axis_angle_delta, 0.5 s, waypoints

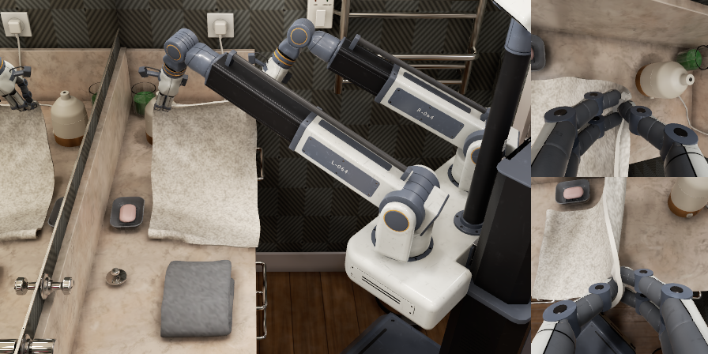R 589 148 264, 33 40 -85, 71 -70 -5, 0, tips 0 -6 146, 12 5 147, -12 5 147. L 758 324 270, 45 -2 -89, 63 -70 33, 0, tips 0 7 146, 12 -6 147, -12 -4 146. Camera -540 1280 1308, 53 -56 -63, -72 -70 1

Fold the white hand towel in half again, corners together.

right position: 3.4 -3.5 -3.7; rotation: -0.79 0.61 -0.01 3.6; gripper: 0.0; thumb: 0.0 3.4 -2.3; index: 0.0 -2.7 -1.6; middle: 0.0 -2.6 -1.5
left position: 3.6 -3.5 -3.7; rotation: 0.47 0.88 0.01 0.5; thumb: 0.0 -3.4 -2.3; index: 0.0 2.7 -1.5; middle: 0.0 2.5 -1.4
